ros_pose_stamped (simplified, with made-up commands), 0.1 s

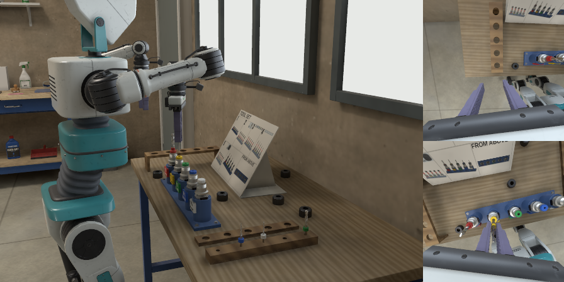R 368 47 219, 0 0 -100, -50 -86 0, 14. L 350 409 293, 0 0 -100, -2 -100 0, 54. Base. Camera -201 -1365 580, 44 87 -24, 89 -45 -1
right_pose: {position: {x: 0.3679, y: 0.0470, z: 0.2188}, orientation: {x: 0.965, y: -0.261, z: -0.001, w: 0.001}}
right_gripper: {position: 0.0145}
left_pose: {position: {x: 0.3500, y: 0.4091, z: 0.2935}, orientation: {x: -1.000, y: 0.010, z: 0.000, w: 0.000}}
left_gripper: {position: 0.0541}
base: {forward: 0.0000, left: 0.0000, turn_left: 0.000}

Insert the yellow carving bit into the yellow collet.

right_pose: {position: {x: 0.3678, y: 0.0470, z: 0.2144}, orientation: {x: 0.965, y: -0.261, z: -0.002, w: 0.001}}
right_gripper: {position: 0.0000}
left_pose: {position: {x: 0.3500, y: 0.4091, z: 0.2935}, orientation: {x: -1.000, y: 0.011, z: 0.000, w: 0.000}}
